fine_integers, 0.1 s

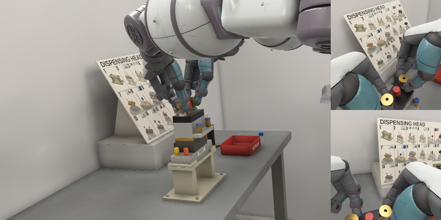R 797 246 234, 17 35 -92, 91 -42 0, 9, tips 22 36 152, 24 77 154, 9 54 89. L 788 320 232, -16 -37 -91, -91 42 -1, 9, tips 21 -37 153, 24 -78 155, 8 -54 90. Camera 199 1113 404, 61 -77 -18, -79 -60 -11
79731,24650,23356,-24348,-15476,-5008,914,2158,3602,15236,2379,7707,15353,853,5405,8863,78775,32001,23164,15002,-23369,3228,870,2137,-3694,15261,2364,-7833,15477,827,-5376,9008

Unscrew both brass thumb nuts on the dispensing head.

79811,24497,23361,-21490,-18544,-4378,0,2199,4581,15077,2453,7188,15264,857,5396,8460,78554,31955,23258,18375,-21179,3931,0,2258,-4623,15070,2503,-6900,15239,827,-5380,8620
